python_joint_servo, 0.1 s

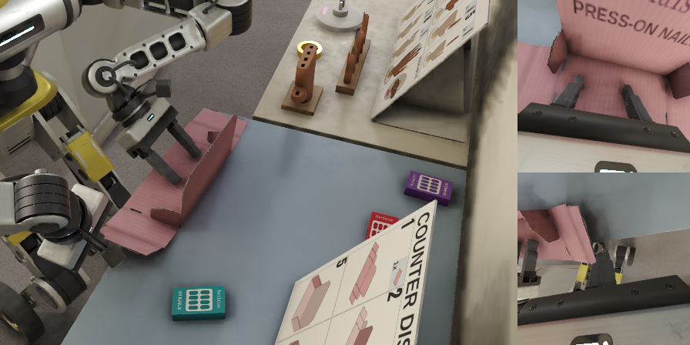R joints 97 48 -95 97 -65 80 -146, 435 -153 35, -15 35 -93, 20 -91 -37, 0. L joints 88 23 -97 129 43 -106 114, 414 72 17, 69 15 -71, 21 -98 0, 66. Torso joints 253. Base. Camera 922 -432 753, -38 57 -73, 81 58 3
right.servo_j([1.687, 0.838, -1.660, 1.698, -1.141, 1.391, -2.548])
right.gripper.move(0.000)
left.servo_j([1.528, 0.406, -1.700, 2.250, 0.744, -1.847, 1.996])
left.gripper.move(0.066)
torso.move(0.253)
base.move(0.000, 0.000, 0.000)

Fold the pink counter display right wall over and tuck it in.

right.servo_j([1.753, 0.757, -1.689, 1.712, -1.208, 1.460, -2.430])
left.servo_j([1.517, 0.411, -1.709, 2.239, 0.744, -1.826, 1.993])
